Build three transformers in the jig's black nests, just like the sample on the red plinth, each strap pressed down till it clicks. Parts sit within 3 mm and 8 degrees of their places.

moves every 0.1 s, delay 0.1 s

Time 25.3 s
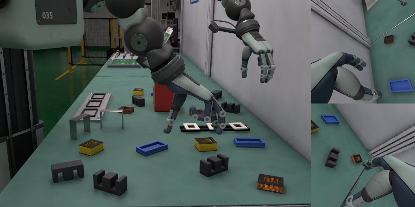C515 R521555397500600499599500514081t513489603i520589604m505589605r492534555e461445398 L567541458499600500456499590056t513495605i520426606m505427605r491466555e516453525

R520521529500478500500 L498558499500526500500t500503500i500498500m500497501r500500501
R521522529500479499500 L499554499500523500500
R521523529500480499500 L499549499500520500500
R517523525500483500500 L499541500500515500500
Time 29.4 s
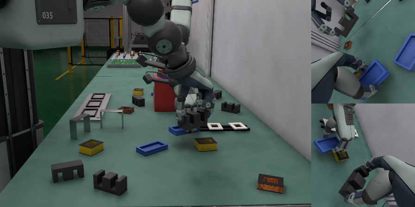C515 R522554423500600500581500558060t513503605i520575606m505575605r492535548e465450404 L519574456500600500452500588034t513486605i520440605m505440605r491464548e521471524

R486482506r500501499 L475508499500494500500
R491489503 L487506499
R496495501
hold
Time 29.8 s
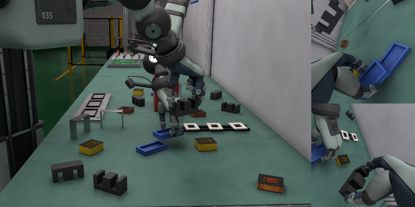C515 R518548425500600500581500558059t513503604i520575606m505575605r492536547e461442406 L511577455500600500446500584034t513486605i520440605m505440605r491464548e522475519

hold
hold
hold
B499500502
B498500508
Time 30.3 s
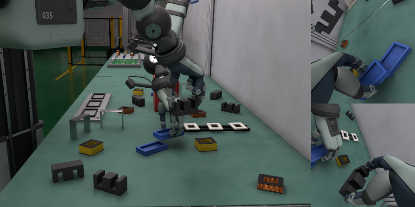C515 R518548425500600500581500558059t513503604i520575606m505575605r492536547e461442406 L511577455500600500446500584034t513486605i520440605m505440605r491464548e522475519

B496500518
B493500528
B490500538
B488499546
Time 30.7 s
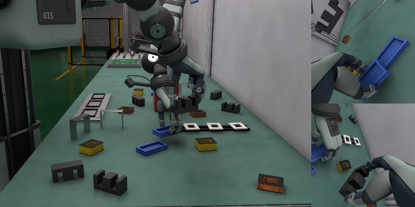C515 R519548432500600500578500563059t513503604i520575606m505575605r492536547e463442409 L510577462500600500441500581034t513486605i520440605m505440605r491464548e518475525

B486499554
B484499561
B482499568
B481498574
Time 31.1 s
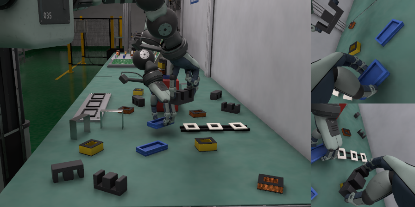C515 R519548453500600500566500575059t513503604i520575606m505575605r492536547e467442421 L505577481500600500429500570034t513486605i520440605m505440605r491464548e504475543

B480498578
B479498581
B478499583
B478498584
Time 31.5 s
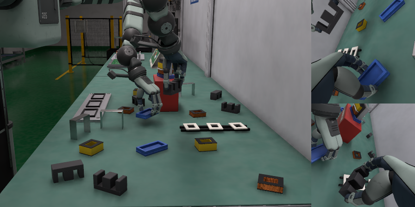C515 R512548482500600500547500588059t513503604i520575606m505575605r492536547e469442438 L493577506500600499415500552034t513486605i520440605m505440605r491464548e478475565

B479498585
B479498583
L500499498501499500500 B479499580
B480498577
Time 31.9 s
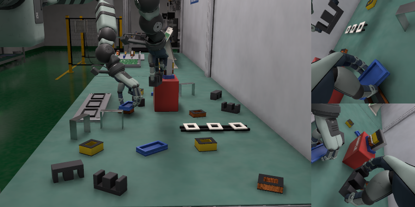C515 R499548510500600500525500597059t513503604i520575606m505575605r492536547e468442457 L474577529500600500404500529034t513486605i520440605m505440605r491464548e446475583

Lt503476494i498513497r500500499 B482498572
B483499566
B484500559
B487499552
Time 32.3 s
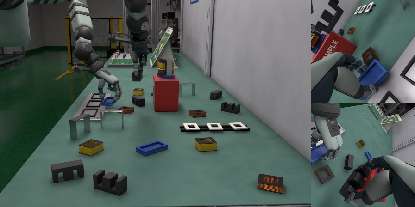C515 R483548530500600500504500600059t513503604i520575606m505575605r492536547e463442472 L454576543500600500400500509034t514486605i520440606m505440605r491464547e415475590

B489499544
B491500534
B493500525
B496500516
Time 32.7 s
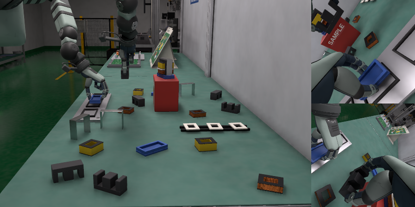C515 R471548540500600500492500600059t513503604i520575606m505575605r492536547e458442481 L442576550500600500400500497034t514486605i520440606m505440605r491464547e395475592

hold
Lt500476494m500511497
hold
hold
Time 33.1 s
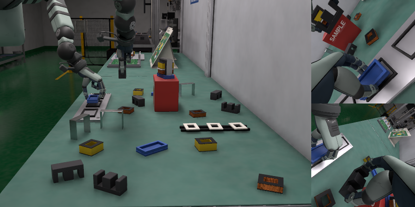C515 R470548542500600500491500600059t513503604i520575606m505575605r492536547e457442483 L440577551500600500400500495034t513486605i520440606m505440606r491464547e391475592

hold
hold
L500499498
L502500497500501499500
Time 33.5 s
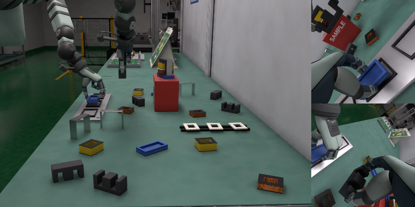C515 R469548542500600500491500600059t513503604i520575606m505575605r492536547e457442483 L440576551500600500400500495034t512486605i520440606m505440606r491464547e391475592

L502502497500502498500
L500503498
L499503498
L500502498
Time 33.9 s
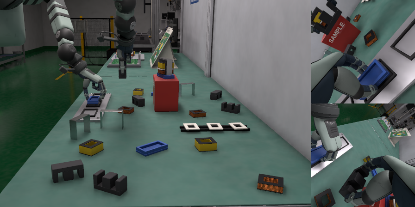C515 R470548542500600500491500600059t513503604i520575606m505575605r492536547e457442483 L440578551502600500400501497034t512486605i520440606m505440606r491464547e391476593

L500503499
L500503499
L500504499
L500504499
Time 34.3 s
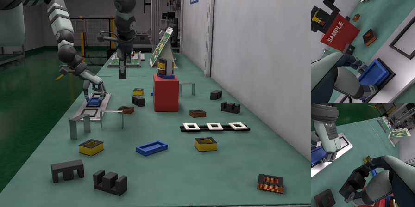C515 R470548542500600500491500600059t513503604i520575606m505575605r492536547e457442483 L441579550502600500400502497034t512486605i520440606m505440606r491464547e391478592

hold
L499499499
hold
hold
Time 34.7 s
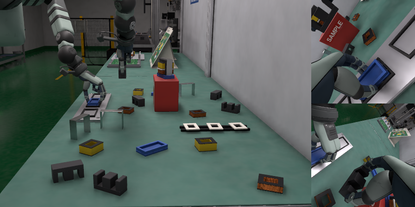C515 R470548542500600500491500600059t513503604i520575606m505575605r492536547e457442483 L441580551501600500400501497034t512486605i520440606m505440606r491464547e392478592

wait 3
L500500498t502482496i499510497m500509497
Lt501494499i500503499m500503499
R500499498 L500500499t501500500i500499500m500499500
Lt499500500
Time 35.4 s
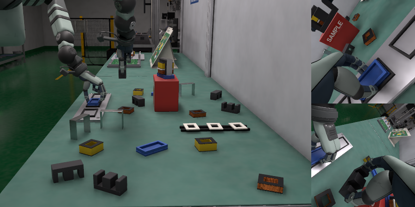C515 R469548542500600500491500600059t513503604i520575606m505575605r492536547e457442483 L441580550502600500400502496035t513487605i520440605m505440606r491464547e392478592

L499499499t499500500i500499500m500498500
R498499498 L499497499i500499500
R492502495e504501497 L500495499500500501500t500502500i500497500m500496500
R484506491t500524498i500487499m499488498e506501495 L500492500500500502500t500505500i500493500m500492500r500501502
